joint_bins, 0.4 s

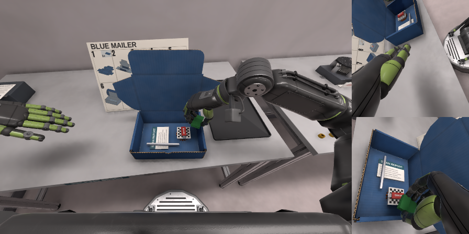R joints 76 47 -65 129 82 -73 15, 360 -74 944, -2 -4 -100, 42 90 -4, 27, tips 15 26 124, 21 68 125, 4 69 125, -12 63 122, -27 64 109. L joints 129 104 -104 115 117 -98 -50, 271 416 984, -5 13 -99, -34 93 14, 29, tips 55 -104 74, 27 -143 97, 4 -153 102, -17 -145 98, -40 -122 85. Torso joints 348. Base. Head 0 52. Camera 95 1 1310, 62 0 -79, 0 -100 0

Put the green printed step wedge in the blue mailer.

132 77 119 100 134 127 98 34 128 128 128 128 128 128 128 128 128 128 128 128 128 128 128 128 128 128 128 128 128 128 77 128 128 128 128 128 128 128 128 128 128 128 128 128 128 128 128 128 128 128 128 128
